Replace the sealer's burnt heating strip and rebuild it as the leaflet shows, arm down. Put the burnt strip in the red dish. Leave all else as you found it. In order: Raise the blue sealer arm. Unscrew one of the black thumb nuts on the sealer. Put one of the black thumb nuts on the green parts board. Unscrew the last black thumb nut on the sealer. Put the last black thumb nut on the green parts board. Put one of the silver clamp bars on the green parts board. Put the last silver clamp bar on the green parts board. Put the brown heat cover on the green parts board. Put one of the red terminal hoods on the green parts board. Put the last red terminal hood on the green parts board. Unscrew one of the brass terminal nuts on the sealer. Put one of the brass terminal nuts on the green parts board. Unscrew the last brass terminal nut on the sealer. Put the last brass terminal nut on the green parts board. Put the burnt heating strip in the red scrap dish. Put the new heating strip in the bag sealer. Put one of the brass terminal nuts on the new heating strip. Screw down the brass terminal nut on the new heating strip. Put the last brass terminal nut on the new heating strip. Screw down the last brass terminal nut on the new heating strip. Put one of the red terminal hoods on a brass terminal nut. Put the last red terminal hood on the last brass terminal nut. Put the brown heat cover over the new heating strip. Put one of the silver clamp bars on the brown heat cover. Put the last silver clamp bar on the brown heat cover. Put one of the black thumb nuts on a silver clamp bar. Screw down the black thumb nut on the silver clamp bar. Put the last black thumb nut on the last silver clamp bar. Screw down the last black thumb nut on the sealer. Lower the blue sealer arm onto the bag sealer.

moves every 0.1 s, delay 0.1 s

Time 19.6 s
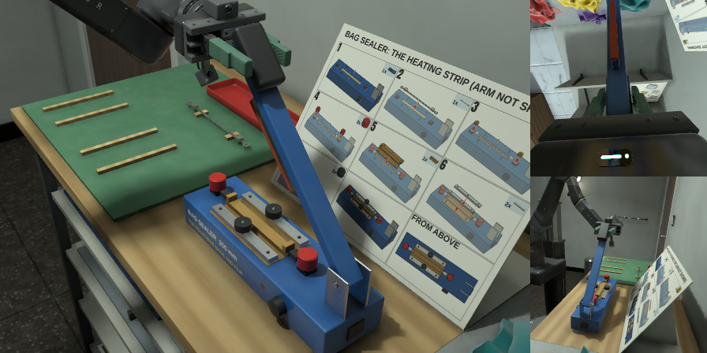C534 R502566403558507419582501558040e410503415

R499499499500500500492
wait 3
R500498497
R501496495502501501500
R503494493503501502500
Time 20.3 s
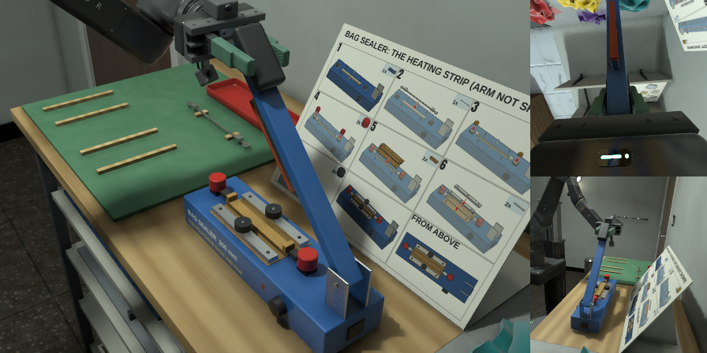C534 R502566403558508419581500558040e409503414

R504493491504500503500
R506491489505500504500
R508489486506501505500
R509489484507501505500
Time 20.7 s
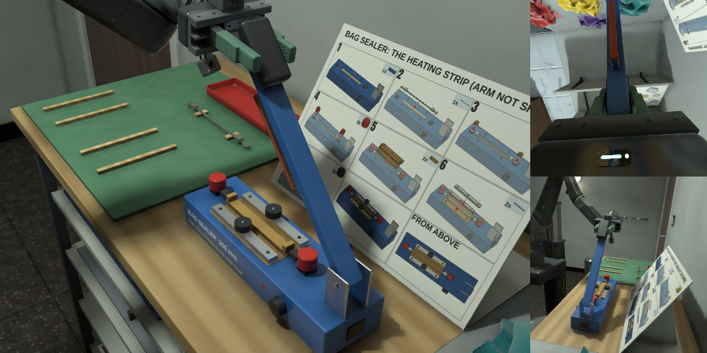C534 R505563400557516420581500558040e407500410

R510489483507501505500
R511489482507501505500
R511490481507501505500
R511491481507501505500
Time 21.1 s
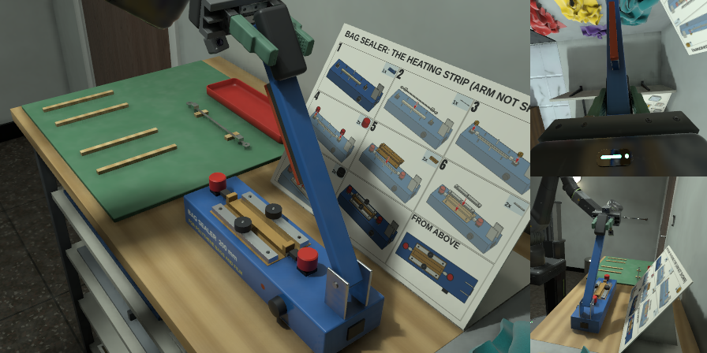C534 R509559393556529422581500558040e404497405

R511491481507501505500
R511492480507501505500
R511493480506501505500
R511494480506501505500
